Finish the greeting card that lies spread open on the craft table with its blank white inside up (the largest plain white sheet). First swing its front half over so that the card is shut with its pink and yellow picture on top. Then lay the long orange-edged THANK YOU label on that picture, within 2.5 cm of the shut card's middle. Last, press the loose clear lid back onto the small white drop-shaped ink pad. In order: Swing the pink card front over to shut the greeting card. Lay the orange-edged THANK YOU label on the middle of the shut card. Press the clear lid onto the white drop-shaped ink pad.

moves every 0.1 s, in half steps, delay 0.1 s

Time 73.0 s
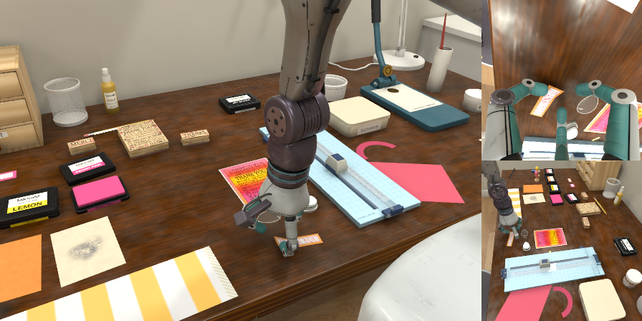C533 R516615366496600507476492597040t500473611i523513611m477513611e525502351

R500498504
hold
hold
R500498504500506500500
R501498507497510501500t500504498i499500500m501500500
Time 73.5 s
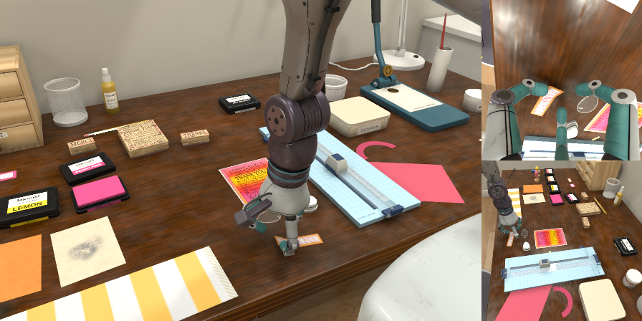C533 R516615366496600507476492597040t500473611i523513611m477513611e525502351

R502498505496514500500i496498498m504498498
R504500500496514498500t500504499i493496497m507496497
R504500497496514498500t500504499i491495496m509495496
R504500497496514498500t500497502i501501502m499501502
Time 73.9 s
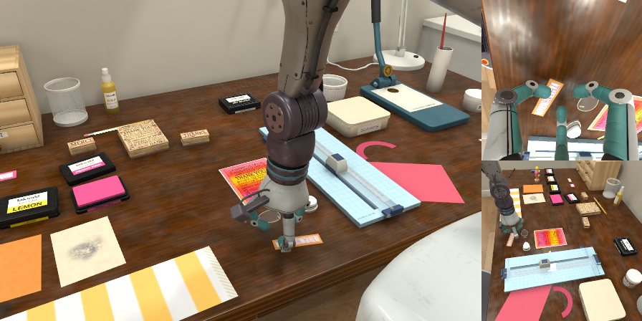C533 R516615367497600505485495599030t500478609i518511609m482511609e525502352

R504500497496514498500t500499501i500500501m500500501
R506500497496512498500t500498502i504502503m496502503
R505500498496512498500i502501501m498501501
R504500500496512498500t500501500i500500501m500500501
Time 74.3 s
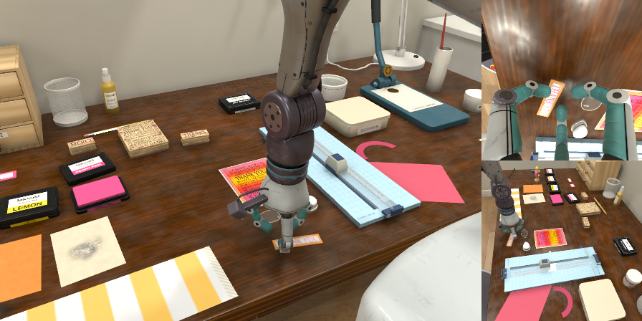C533 R517615366499600502494498600031t500477611i519511611m481511611e525503352

R504500497496514498500
R504500497496514498500
R504498497496514498500t500501500
R504498497496512498500
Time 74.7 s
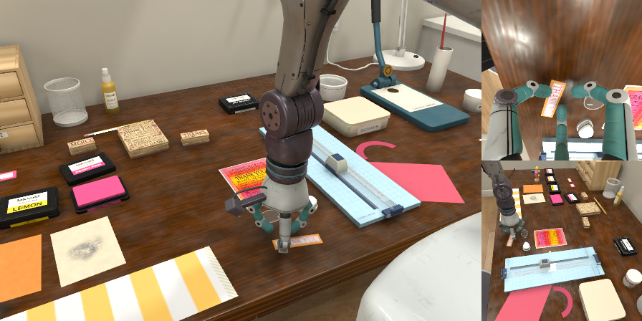C533 R517615366500600500504500600030t500478611i518511611m482511611e526503352

R504498497496512498500t500503499i496498498m504498498
R502500496496512498500t500500501i499500500m501500500
Rt500503499i496498498m504498498
Rt500499501i501500501m499500501
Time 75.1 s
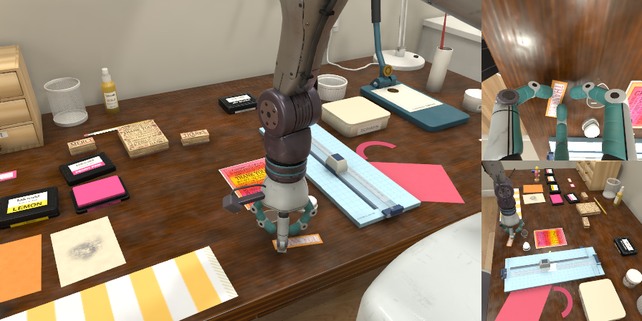C533 R517615366502600497512502599026t500480611i517510610m483510610e526503352

Rt500501500
hold
hold
R500500496504490502500t500499500
R498500495506478506500i501501500m499501500
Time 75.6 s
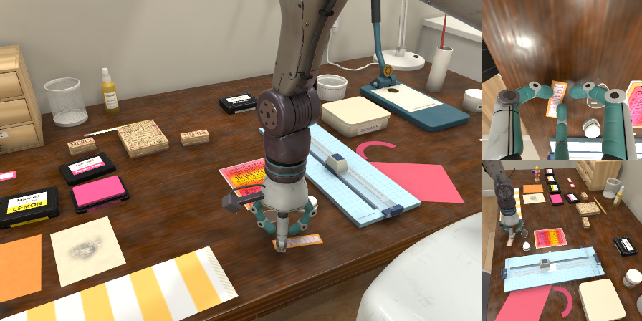C533 R517615366502600498512502599026t500481611i517510611m483510611e525503352

R497500494510470507500
R497502494511470506500t500499500i502501500m498501500
R495502493511470506500t500499500
R497502494511472506500
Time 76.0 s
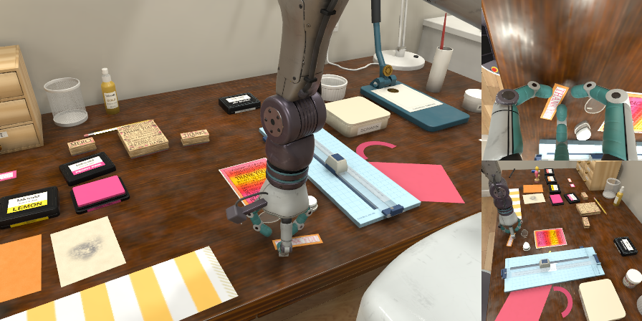C533 R516616365498600504492496600029t500479611i518511611m482511611e525503351

R497506496507482504500
R501510498
R502510501
R502506501
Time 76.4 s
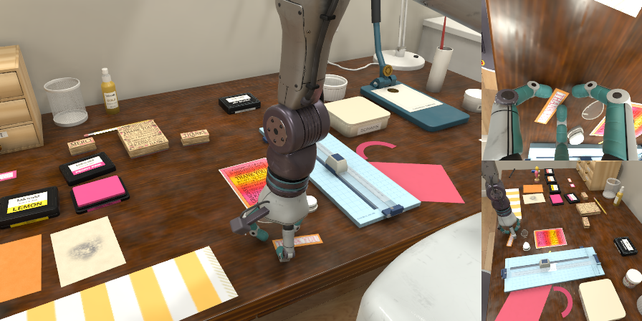C533 R515617364495600507482492598030t500479611i519511611m481511611e524504351

R502502505
R501500512
R500500513
R501500512t500499501
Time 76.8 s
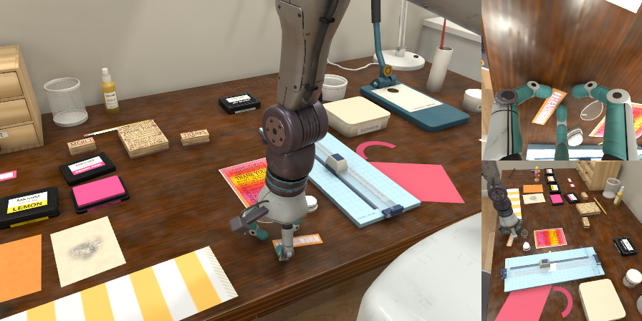C533 R515618366495600507482492598030t500478611i519511611m481511611e524504351

R501500507
R501500507t500502500
R502498505
hold
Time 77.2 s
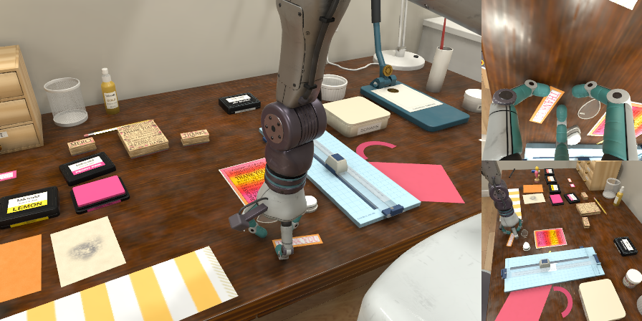C533 R515617366496600507482492598032t500475612i519511611m481511611e524504352

R501498503t500504499
R501496503t500505499
Rt500506498
hold
Rt500507497
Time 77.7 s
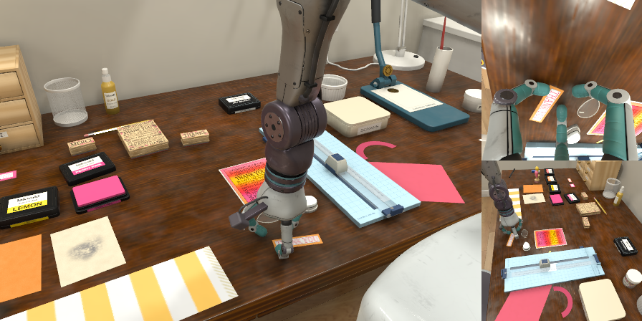C533 R515617366495600507482492598032t500476613i519511611m481511611e524504352

Rt500507496
hold
R502498505t500508495
R501498507
Rt500508495
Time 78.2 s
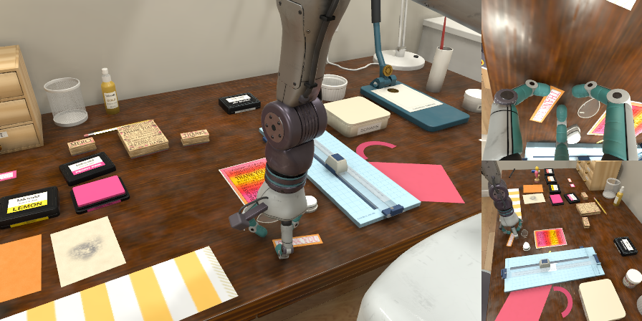C533 R515617366495600507482492598032t500476613i519511611m481511611e524504352

hold
Rt500509494
hold
Rt500510494
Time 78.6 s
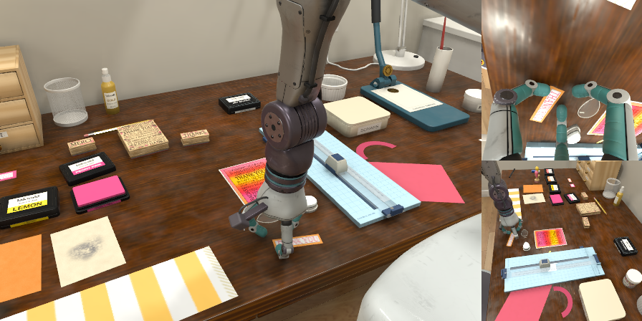C533 R515617366496600507482492598032t500476612i519511611m481511611e524504352

R500498509t500510494
hold
R499498511t500511493
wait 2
R500498513t500512493
R499498515t500512492
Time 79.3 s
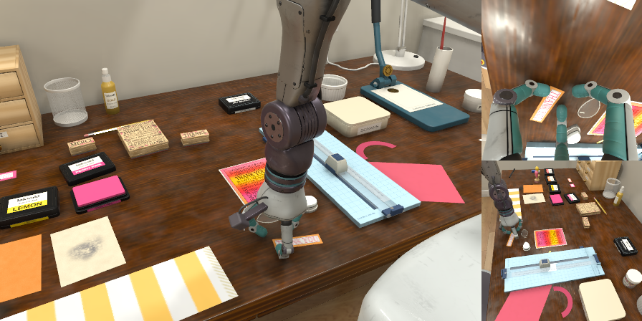C533 R515617366496600507482492598032t500476612i519511611m481511611e524504352

Rt500513492
hold
Rt500515491
hold
Rt500516491
Rt500516490
R498496512
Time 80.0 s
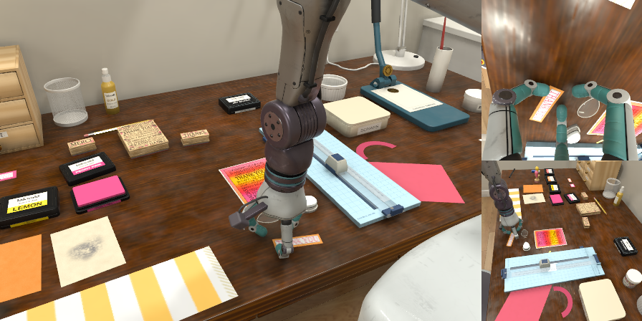C533 R515617366496600507482492598032t500475612i519511611m481511611e525504352

R500494513t500517490
R500494513
R500494513t500518489
R500494513
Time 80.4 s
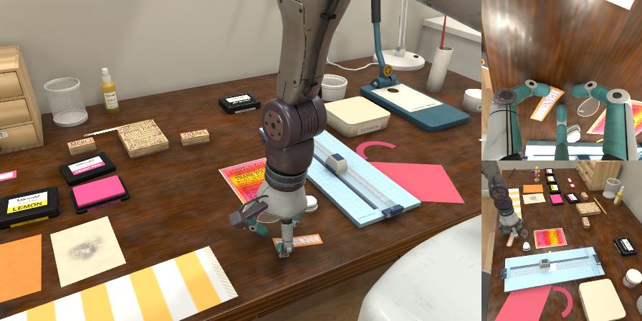C533 R515616366496600507482492598032t500476612i519511611m481511611e525504352

R499494515
R499494515t500517488
Rt500518488
hold
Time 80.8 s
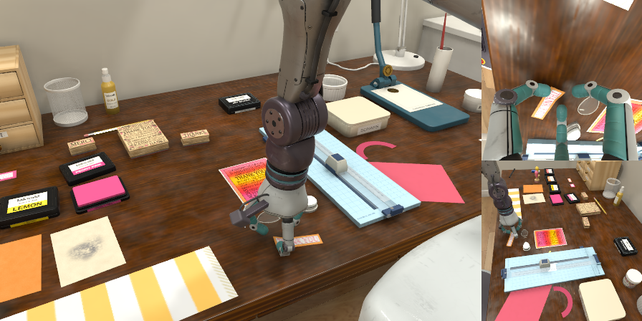C533 R515616366496600507482493598031t500477612i519511611m481511611e525503352

hold
R499496515
R500494516t500518488
R501492514
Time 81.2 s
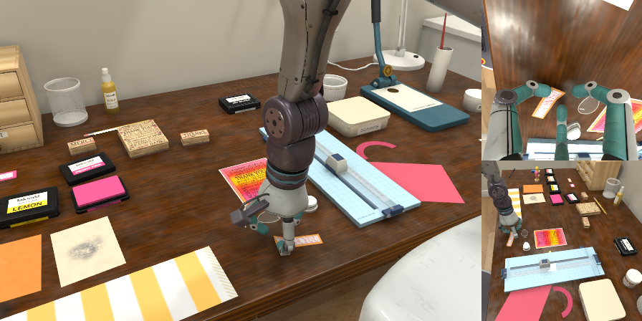C533 R515615366496600507482493598031t500477612i519511611m481511611e525503351

R501492514
R501494514t500518488
R501494514
R501494514
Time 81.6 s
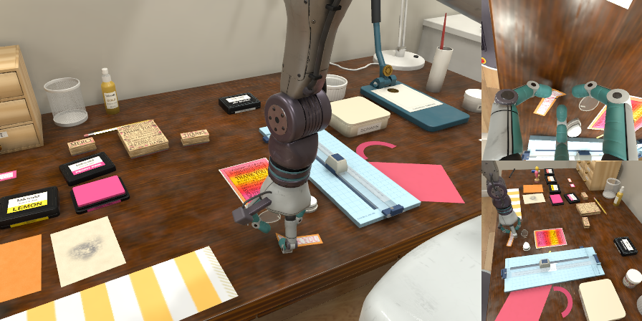C533 R516614366496600507482493598030t500479611i519511611m481511611e525502351

R505494512t500509494
Rt500490507
R504498497500500500500t500486510
Rt500488507
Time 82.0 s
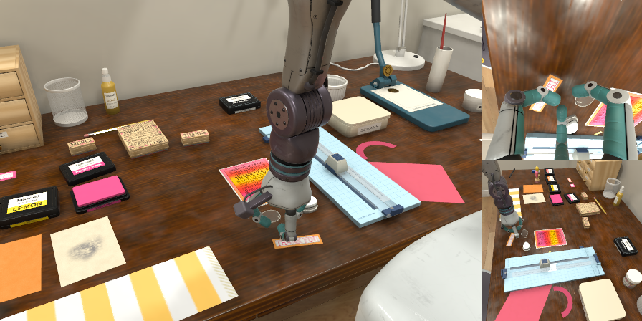C533 R516613368495600508482492598024t500487606i519511611m481511611e526501352

hold
R502498501t500497501
R503500495495498497500t500496501i502501500m498501500
R503504481487496491500
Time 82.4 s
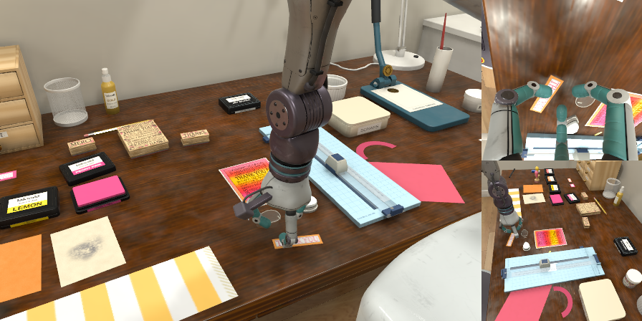C533 R516613368496600507482492598030t500478611i519511611m481511611e526501352

R504506471480494487500t500495500i504502500m496502500
R505506466478492486500t500497500
R504508472482494488500
R503510486
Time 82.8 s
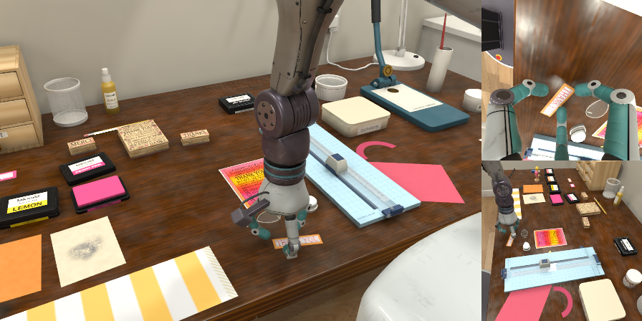C533 R517615362504600494477507597039t500474611i523513611m477513611e524502351

R503510495
R504510497
R503510499
R504506502
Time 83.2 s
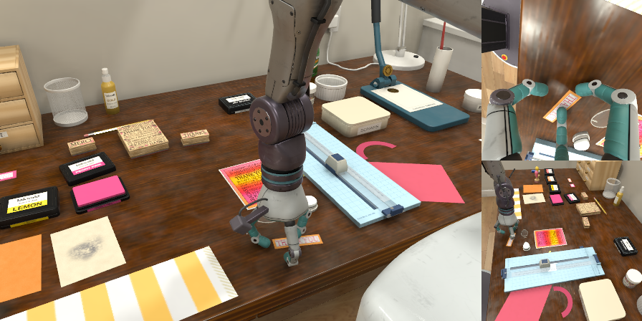C533 R517617361506599491477510597040t500473611i523513611m477513611e523505351

R506502501
R512502502
R515502501
R515500501
